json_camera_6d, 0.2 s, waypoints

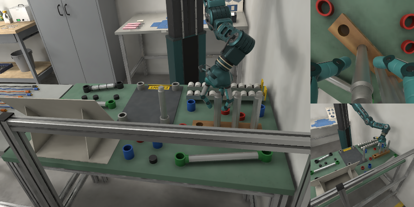R 240 2 912, 11 83 55, 99 -12 0, 42, tips 0 -29 152, 25 15 152, -25 14 152. Base. Camera 664, -11 -83 -54
{"arm": {"position": [0.240, 0.002, 0.912], "rotation": [-0.063, -0.542, 0.838, 0.992, -0.123, -0.005], "gripper": 0.042, "thumb": [0.000, -0.029, 0.152], "index": [0.025, 0.015, 0.152], "middle": [-0.025, 0.014, 0.152]}, "base": [0.000, 0.000, 0.000]}

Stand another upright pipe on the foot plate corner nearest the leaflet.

{"arm": {"position": [0.241, 0.009, 0.916], "rotation": [-0.062, -0.538, 0.841, 0.992, -0.122, -0.005], "gripper": 0.033, "thumb": [0.000, -0.025, 0.152], "index": [0.021, 0.013, 0.152], "middle": [-0.021, 0.013, 0.152]}, "base": [0.000, 0.000, 0.000]}
